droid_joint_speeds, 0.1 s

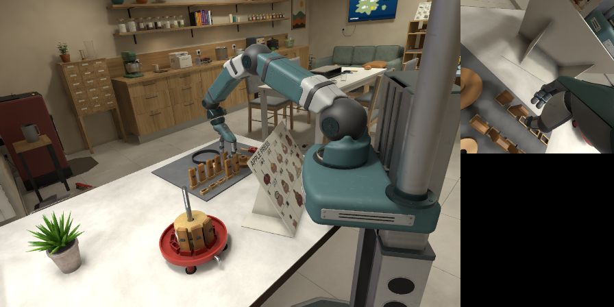R joints 38 59 67 77 170, 494 -351 143, 24 -5 -97, -85 48 -24, 28, tips 15 25 125, 24 68 125, 7 68 125. Torso joints 728. Base. Camera 153 719 656, 26 -87 -42, -96 -25 -9

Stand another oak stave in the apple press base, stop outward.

[-0.01, 0.11, -0.14, 0.07, 0.06, 0.71, 0.000, 0.000, 0.000, 0.000, 0.000, 0.000, 0.000, 0.000, 0.000, 0.000, 0.000, 0.000, 0.00]
